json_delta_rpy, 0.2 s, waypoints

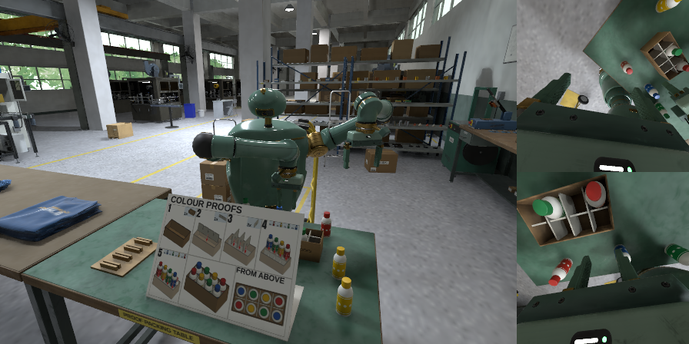R 410 7 992, 1 0 -100, -49 -87 0, 45. L 448 274 1147, 0 0 -100, 0 -100 0, 110. Base. Camera 1319 -252 1432, -94 16 -31, 17 99 -1

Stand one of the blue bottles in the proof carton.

{"right": {"position": {"x": -42.4, "y": -6.6, "z": -1.9}, "rotation": {"roll": -0.1, "pitch": 0.5, "yaw": 0.0}}, "left": {"position": {"x": -0.1, "y": 0.0, "z": 0.0}}}
